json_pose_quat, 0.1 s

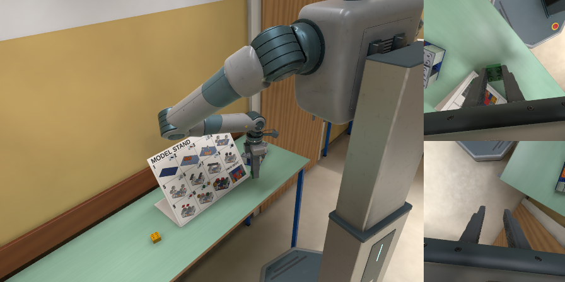R 366 -303 206, 0 0 -100, 83 56 0, 39. L 346 99 70, 0 0 -100, -93 36 -1, 30. Base. Camera -450 701 853, 76 -39 -52, -49 -87 -8
{"right": {"position": [0.366, -0.303, 0.206], "rotation": [0.000, 0.469, 0.883, 0.000], "gripper": 0.039}, "left": {"position": [0.346, 0.099, 0.070], "rotation": [0.001, -0.564, 0.826, -0.002], "gripper": 0.030}, "base": [0.000, 0.000, 0.000]}

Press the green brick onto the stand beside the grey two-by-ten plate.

{"right": {"position": [0.366, -0.304, 0.206]}, "left": {"position": [0.370, 0.042, 0.090], "rotation": [0.001, -0.505, 0.863, -0.002], "gripper": 0.021}}
